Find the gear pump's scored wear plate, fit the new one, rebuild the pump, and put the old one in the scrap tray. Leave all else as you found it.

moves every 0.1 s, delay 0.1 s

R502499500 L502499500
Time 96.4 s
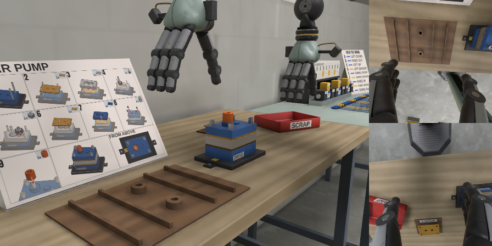C513 R586529490500600500432500426126t500425645i523574647m500574647r477574647e640447538 L506511406500600500568500573126t500576645i523426647m500426647r477426647e550424346

R502498500 L502497500
R501494500e499495500 L502494500e499495502
R501489500e499490500 L501489500e498489502
R502484500e499485500 L501484500e498484502
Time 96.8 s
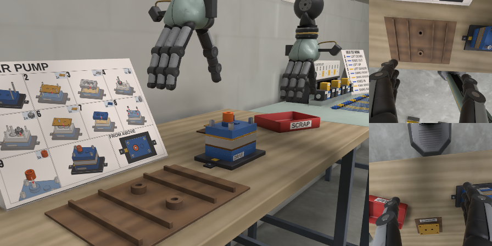C513 R586526490500600500432500426126t500425645i523574647m500574647r477574647e640445538 L506508406500600500568500573126t500576645i523426647m500426647r477426647e550422346

R502480500e499482500 L502480500e499481502
R502476500e500479499 L502475500e500478502
R501473500e500477499 L502472500e501476503
R502477500e500479499 L502476500e500478503
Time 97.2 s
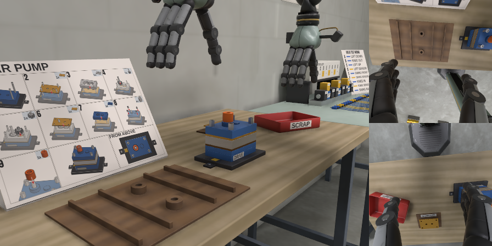C513 R586516490500600500432500426126t500425645i523574647m500574647r477574647e641435538 L506498406500600500568500573126t500576645i523426647m500426647r477426647e550413346

R502480500e499481500 L502480500e499480502
R501480500e499481500 L501480500e498480502
R501479500e499479500 L501478500e498479502
R502479500e499479500 L502478500e499479502
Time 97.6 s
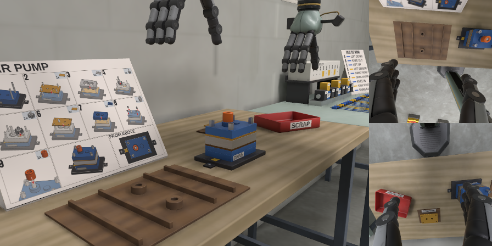C513 R586507490500600500432500426126t500425645i523574647m500574647r477574647e641426538 L506489406500600500568500573126t500576645i523426647m500426647r477426647e550404346

R502479500e499480500 L502479500e499479502
R502479500e499480500 L502479500e499479502
R501478500e499480500 L502478500e499479502
R501478500e499480500 L502477500e499479502
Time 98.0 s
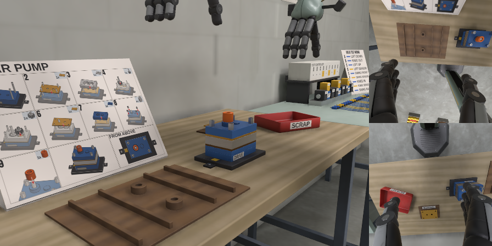C513 R586498490500600500432500426126t500425645i523574647m500574647r477574647e641417538 L506480406500600500568500573126t500576645i523426647m500426647r477426647e550394346

R502479500e499480500 L502477500e499479502
R502479500e500479500 L501478500e499479502
R502481500e499481500 L502481500e498481502
R502479500e499481500 L502480500e498480502
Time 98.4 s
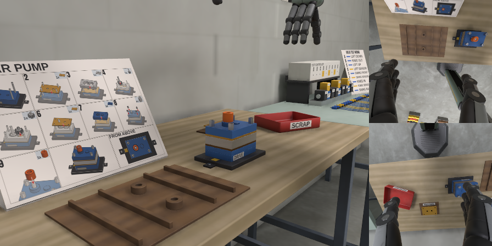C513 R586489490500600500432500426126t500425645i523574647m500574647r477574647e641408538 L506471406500600500568500573126t500576645i523426647m500426647r477426647e550386346

R502479500e499480500 L502478500e499479502
R502480500e499480500 L502479500e499479502
R502479500e499480500 L502479500e499479502
R502478500e499480500 L502478500e499479502
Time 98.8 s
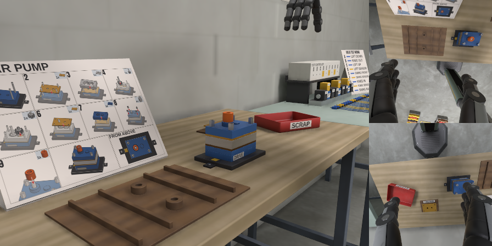C513 R586480490500600500432500426126t500425645i523574647m500574647r477574647e641399538 L506462406500600500568500573126t500576645i523426647m500426647r477426647e550376346

R501481500e499481500 L502481500e498481502
R501486500e498484500 L502485500e496483502
R502491500e498490500 L501490500e497488502
hold
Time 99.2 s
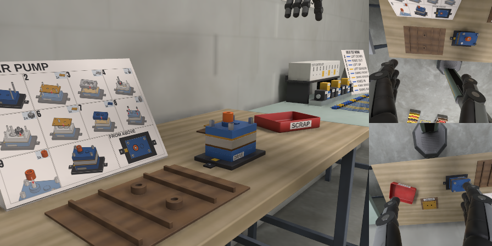C513 R586474490500600500432500426126t500425645i523574647m500574647r477574647e640392538 L506456406500600500568500573126t500576645i523426647m500426647r477426647e550369346

hold
hold
hold
hold
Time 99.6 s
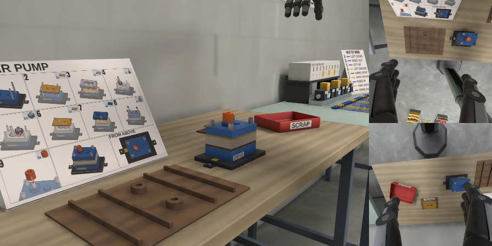C513 R586474490500600500432500426126t500425645i523574647m500574647r477574647e640392538 L506456406500600500568500573126t500576645i523426647m500426647r477426647e550369346

B500501500
B503507501
L502499499 B508518502
B513530502
B517541503
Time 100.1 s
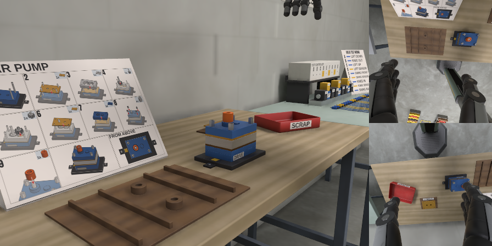C513 R583473488499600500433499426126t500425645i523574647m500574647r477574647e633392535 L503455404499600500568501573126t500576645i523426647m500426647r477426647e543369342

B519549504
B520551505
B520550505
B519545504
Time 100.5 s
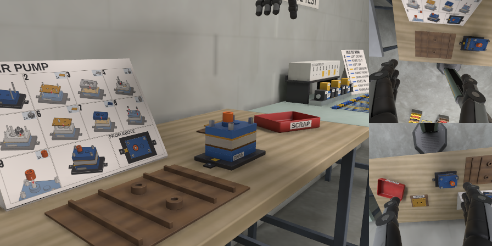C513 R558474476500600500434500425126t500425645i523574647m500574647r477574647e610392524 L479456391500600500567500574126t500576645i523426647m500426647r477426647e523369330

B515536503
B510526502
B505514501
hold
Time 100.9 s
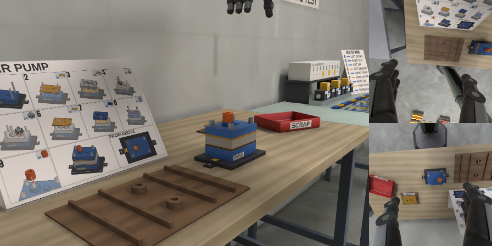C513 R544474469500600500434500425126t500425645i523574647m500574647r477574647e598392519 L466456383500600500566500575126t500576645i523426647m500426647r477426647e512369324

hold
R503499500
hold
hold
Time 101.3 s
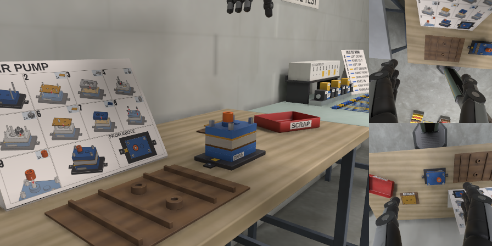C513 R546473469499600500434500425126t500425645i523574647m500574647r477574647e598392519 L468455383499600500566500575126t500576645i523426647m500426647r477426647e512369324

hold
hold
hold
hold
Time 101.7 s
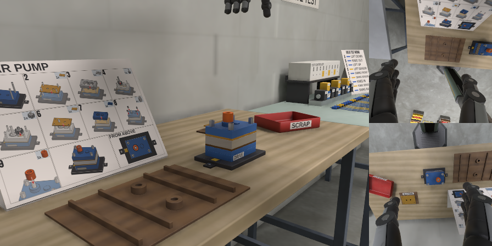C513 R544474468500600500434500425126t500425645i523574647m500574647r477574647e597392518 L466456382500600500566500575126t500576645i523426647m500426647r477426647e512369324

hold
hold
L500500498500499500500
L500501495501497500500
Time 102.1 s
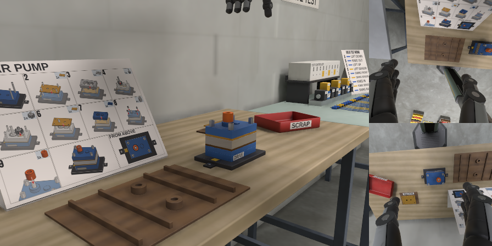C513 R545473469500600500434500425126t500425645i523574647m500574647r477574647e597392518 L467455383500600500566500575126t500576645i523426647m500426647r477426647e512369324

L500501493502494500500
L501502490502492500500
L502503488502491500500e503505491
L502504487502489499500e503505490
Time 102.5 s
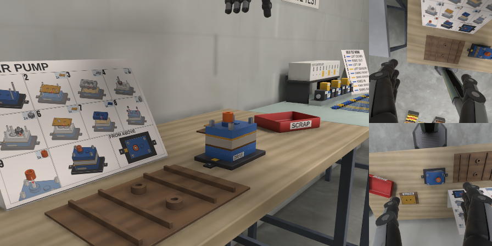C513 R544473469500600500434500425126t500425645i523574647m500574647r477574647e597392518 L466457380500600503560498580126t500576645i523426647m500426647r477426647e512372320

L501505487503487499500e502509487
L501508486504486499500e502513484
L503511485504485498500e503516483
L505514485504484497500e503518482
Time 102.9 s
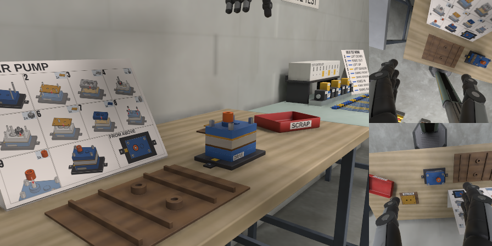C513 R545473469500600500434500425126t500425645i523574647m500574647r477574647e597392518 L465460373501600508541492591126t500576645i523426647m500426647r477426647e515378311

L506516487504483496500
L507517491505482495500
L509520494505482494500
L510523498505482494500
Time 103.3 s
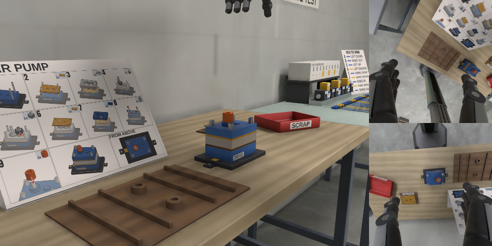C513 R545473469500600500434500425126t500425645i523574647m500574647r477574647e598392518 L467468369505599516515483597126t500576645i523426647m500426647r477426647e516388303

L512525503505482493500e496533486
L514525508505483492500e493536490
L515526513504484491500e491537493
L516525518503485490500e488537498
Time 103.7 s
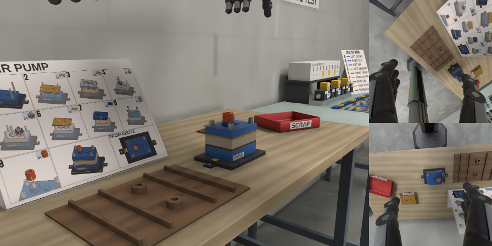C513 R545473469500600500434500425126t500425645i523574647m500574647r477574647e598392519 L472479371511596526486476596126t500576645i523426647m500426647r477426647e514403297

L518524523503486490500e487536502
L519523527502488490500e485535505
L520520531501489490500e482534510
R502500500 L520518534500490491500e480531514
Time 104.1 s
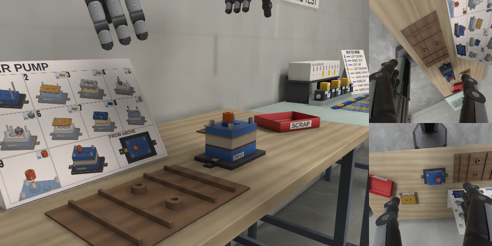C513 R544473469500600500434500425126t500425645i523574647m500574647r477574647e598392519 L479490382520592533463476590126t500576645i523426647m500426647r477426647e508418299

L521515536499492492500
L522512536498493492500
L522510535497494493500e479520523
L521508533496495495500e479511526
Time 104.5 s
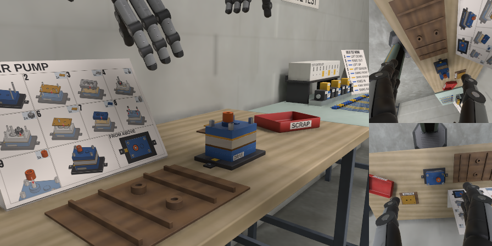C513 R544473469500600500434500425126t500425645i523574647m500574647r477574647e598392518 L488497398528590533450484585126t500576645i523426647m500426647r477426647e499428308

L520504532495496497500e479505528
L519503528494496498500e480503529
L518502526493496499500e479500532
L515501522492496500500e482494532
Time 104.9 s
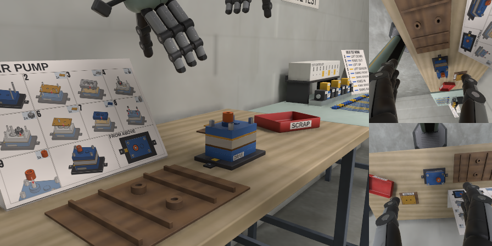C513 R545474469500600500434500425126t500425645i523574647m500574647r477574647e598392518 L496499411530591528443494582126t500576645i523426647m500426647r477426647e490429321

L513500518492496502500e483490531
L510499514492496504500e486487529
L508498512492496505500e487487529
L505498509493496506500e490484525
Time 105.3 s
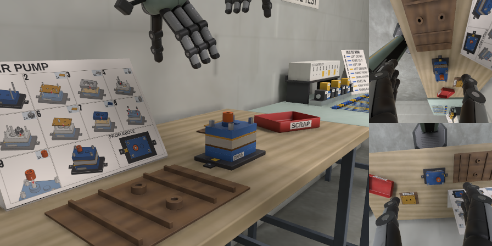C513 R544474469500600500434500425126t500425645i523574647m500574647r477574647e597392518 L500500418525595517438502579126t500576645i523426647m500426647r477426647e484424334

L503498506493495506500e492483523
L500496504493495506500e494483524
L499496503494496507500e495481520
L498497501495496507500e498482519
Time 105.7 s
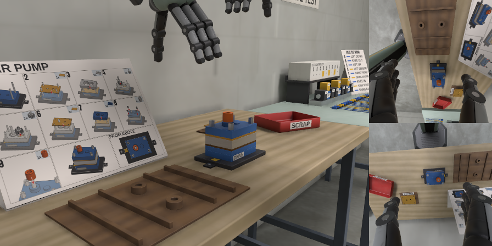C513 R545473469500600500434500425126t500425645i523574647m500574647r477574647e597392518 L500499421515598509433504574126t500576645i523426647m500426647r477426647e482416343

L497496500495496507500e498483516
L496495499496496506500e499486514
L496496499496496505500e499486512
L497497498497497505500e500488510
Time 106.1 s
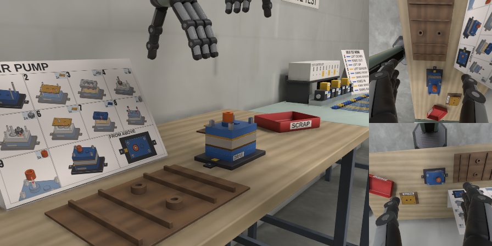C513 R545473469500600500434500425126t500425645i523574647m500574647r477574647e597392518 L498498421505600503428502569126t500576645i523426647m500426647r477426647e482409348

L497496499498498504500
L499497499498499503500
L500498499499499502500e501494507
hold
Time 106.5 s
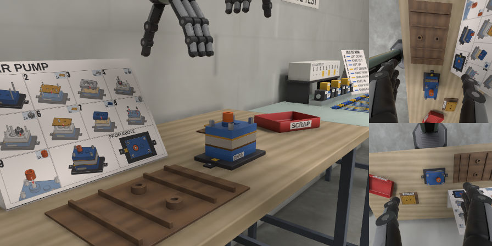C513 R545474469500600500434500425126t500425645i523574647m500574647r477574647e597392518 L496497420500600499426500567126t500576645i523426647m500426647r477426647e482406351

hold
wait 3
L502499500
L503498500
hold
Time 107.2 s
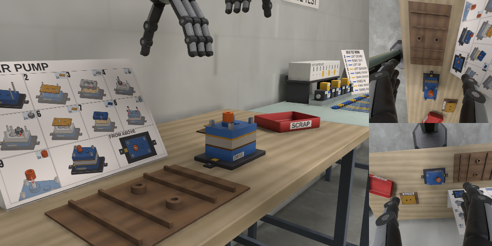C513 R544473469500600500434500425126t500425645i523574647m500574647r477574647e597392518 L496497420500600500425500567126t500576645i523426647m500426647r477426647e482406350

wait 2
Li500497499r500497499
Li500489495r500489495
Li500480489r500483491
Li500481489r500485492
Li500484489r500484489
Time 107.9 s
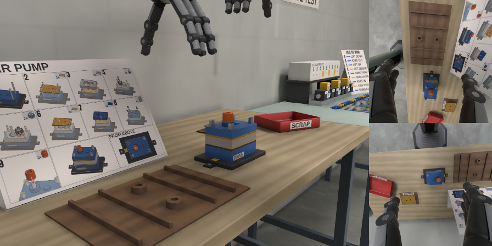C513 R544473469500600500434500425126t500425645i523574647m500574647r477574647e597392518 L496497420500600500425500567126t500576645i523412640m500426647r477413641e482406350

Li500489491r500487490
hold
Lr500495496
hold
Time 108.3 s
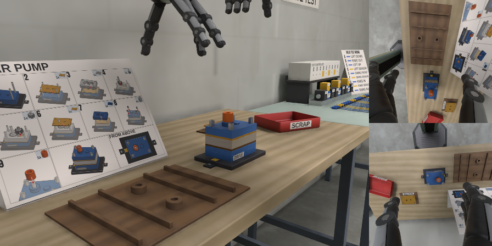C513 R545473469500600500434500425126t500425645i523574647m500574647r477574647e597392518 L496497420500600500425500567126t500576645i523398630m500426647r477399630e482406350

Ri500503499r500503499
Ri500512495r500512495
Ri500518491r500518491
Ri500518490r500518490
Ri500518487r500518487
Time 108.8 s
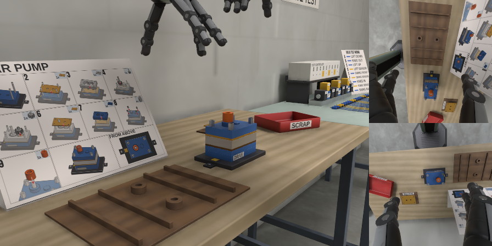C513 R545473469500600500434500425126t500425645i523588641m500574647r477588641e597392518 L496497420500600500425500567126t500576645i523397629m500426647r477397629e482406350

hold
hold
hold
R500499499500494500500t500501500e500492496
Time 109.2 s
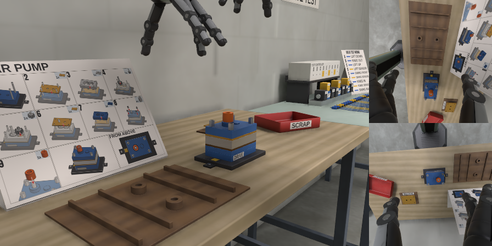C513 R545473469500600500434500425126t500424645i523602630m500574647r477602630e597392518 L496497420500600500425500567126t500576645i523397629m500426647r477397629e482406350

R497499499500486500500t500504500m500496500e501484492
R494499498500478500500t500507500m500493500e501476487
R492500498500471500500t500510500m500490500e500476485
R490499498500463501500t500511500m500490500e497484487
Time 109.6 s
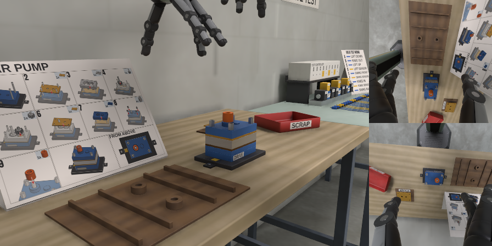C513 R542473468500600500455500410120t500430645i523602630m500568647r477602630e597383513 L496497420500600500425500567126t500576645i523397629m500426647r477397629e482406350

R489500498499458501500t500509500m500490500e494492490
R488500499499455500500t500507499m500490499
R488500499500456500500t500506499m500489499
R490500498500459501500t500506500m500489500
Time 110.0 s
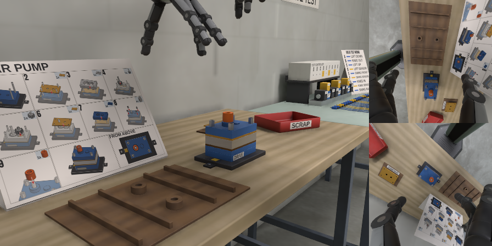C513 R537474467500600499518499402096t500440645i523602630m500555647r477602630e595379508 L496497420500600500425500567126t500576645i523397629m500426647r477397629e482406351

R491499497500463501500t500507500m500489500
R493500498500469501500t500508500m500489500e495494490
R494502498500476501500t500509500m500489500
R497510499500484500500t500509500m500489500
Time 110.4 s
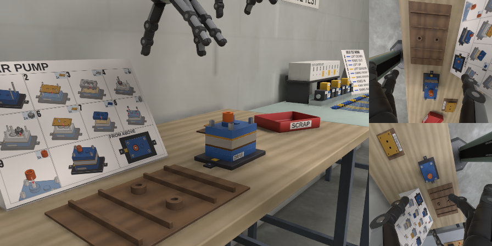C513 R533474466500600499562499421079t500447645i523602630m500543646r477602630e593377505 L496497420500600500425500567126t500576645i523397629m500426647r477397629e482406351

R498518500500490500500t500509500m500495500
R500526500500494500500t500509500m500495500
R502531499t500509500
R504540499t500509500m500497500
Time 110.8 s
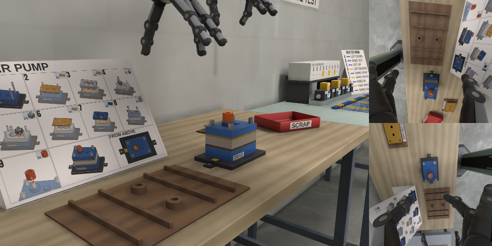C513 R531483465501600499575499434058t500457645i523602630m500533647r477602630e588383505 L496497420500600500425500567126t500576645i523397629m500426647r477397629e482406351

R504547500t500500499
R503550500t500509498i500499501m500484496r500499501e485530502
R503552500t500502500i500500499m500499500r500500499e485531501
R503549500t500505500e486531500 L502499500
